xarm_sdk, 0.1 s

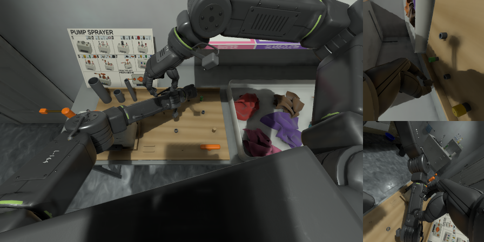R 384 -41 375, 0 1 -100, 10 100 1, 34, tips 13 16 104, 20 63 105, 5 63 106, -8 33 56, -18 33 50. L 576 -179 92, 73 -7 -68, 7 100 -2, 6, tips 13 -26 104, 14 -50 106, 5 -38 53, -8 -35 48, -18 -34 43. Base. Head -15 61. Camera 118 -19 681, 46 -12 -88, -26 -97 0
right.set_servo_cartesian([384.1, -40.9, 374.8, 179.6, -0.2, 174.3])
right.set_gripper_position(358)
right.move_thumb(12.8, 16.2, 104.3)
right.move_index(20.0, 62.8, 105.4)
right.move_middle(4.9, 62.7, 105.6)
right.move_ring(-8.4, 33.5, 55.6)
right.move_little(-18.1, 32.5, 49.8)
left.set_servo_cartesian([575.8, -178.7, 92.1, -178.0, 46.9, 177.4])
left.set_gripper_position(63)
left.move_thumb(12.6, -25.5, 104.5)
left.move_index(13.7, -50.2, 105.6)
left.move_middle(5.4, -38.1, 52.6)
left.move_ring(-8.1, -35.2, 47.6)
left.move_little(-18.2, -34.4, 43.3)
base.move(0.0, 0.0, 0.0)
head.move(-15.1, 61.2)

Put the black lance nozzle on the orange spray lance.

right.set_servo_cartesian([384.1, -40.4, 374.8, 179.6, -0.2, 174.3])
right.set_gripper_position(361)
right.move_thumb(12.7, 16.3, 104.3)
right.move_little(-17.9, 32.4, 49.7)
left.set_servo_cartesian([585.8, -146.8, 141.2, -172.0, 42.7, 184.5])
left.set_gripper_position(0)
left.move_thumb(13.6, -34.3, 102.1)
left.move_index(14.3, -41.7, 102.5)
left.move_middle(5.4, -37.6, 52.9)
left.move_ring(-8.1, -35.6, 47.2)
left.move_little(-17.8, -34.0, 43.9)
base.move(0.0, 0.1, 0.0)
